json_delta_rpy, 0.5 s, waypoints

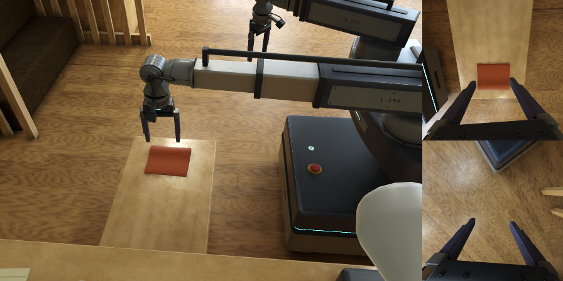R 415 -363 453, 0 0 -100, 64 77 1, 80. L 703 131 453, 0 0 -100, 100 7 0, 78. Camera 508 859 1186, 5 -70 -71, -100 -8 0

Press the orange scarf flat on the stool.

{"done": true}
